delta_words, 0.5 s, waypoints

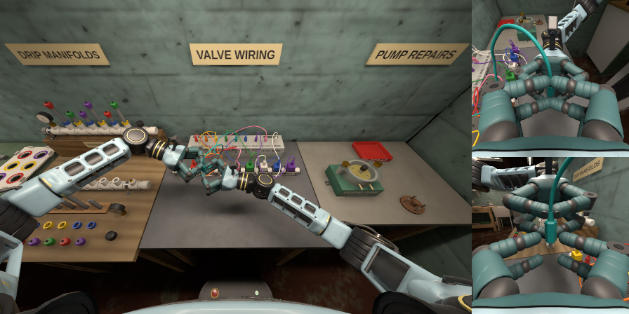R -123 447 321, -98 -9 20, 20 -1 98, 21, tips 19 -19 109, 19 18 109, -19 18 109, -19 -18 109. L -103 424 317, 89 44 -15, -17 0 -99, 0, tips 19 7 107, 19 -7 108, -19 -5 109, -19 4 109. Base. Head 0 49. Camera 649, 0 75 66, 100 0 0

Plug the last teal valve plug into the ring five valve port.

R left 1 tipaway 0 close 10t500505500i500495500m500495500r500505500 L right 0t500488490i500518483m500520480r500480479 B500500500
